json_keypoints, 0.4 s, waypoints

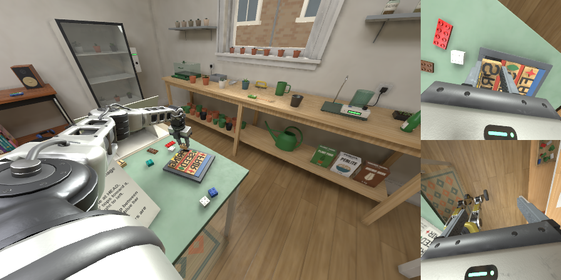R 312 -345 1241, 0 0 -100, 0 -100 0, 110. L 488 569 894, 16 6 -99, 31 -95 -1, 41. Base. Head 40 36. Camera 107 56 1373, 62 52 -59, 64 -77 0
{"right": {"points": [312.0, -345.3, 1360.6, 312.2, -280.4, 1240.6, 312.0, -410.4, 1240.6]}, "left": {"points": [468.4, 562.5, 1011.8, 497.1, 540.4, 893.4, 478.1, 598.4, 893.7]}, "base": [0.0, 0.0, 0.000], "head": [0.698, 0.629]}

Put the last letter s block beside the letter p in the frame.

{"right": {"points": [311.9, -345.3, 1360.8, 312.0, -280.3, 1240.8, 311.8, -410.3, 1240.8]}, "left": {"points": [477.5, 560.5, 1003.2, 505.2, 543.2, 885.0, 490.1, 592.0, 885.3]}, "base": [0.2, 0.0, 0.000]}
